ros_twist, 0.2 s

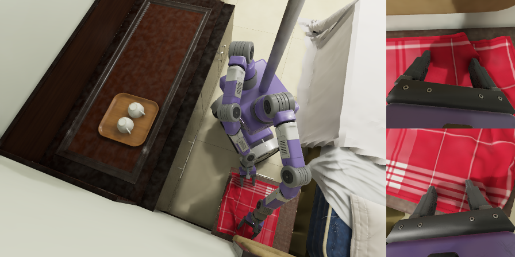R 244 392 19, 21 58 -79, 94 -34 0, 60. L 386 623 20, 58 34 -74, 51 -86 0, 80. Camera 525 489 1478, -9 -37 -93, -90 42 -8

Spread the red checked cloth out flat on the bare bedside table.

right_twist: {linear: {x: 0.050, y: -0.055, z: 0.000}, angular: {x: 0.00, y: 0.00, z: 0.00}}
right_gripper: {position: 0.060}
left_twist: {linear: {x: 0.050, y: -0.054, z: 0.000}, angular: {x: 0.00, y: 0.00, z: 0.00}}
left_gripper: {position: 0.080}
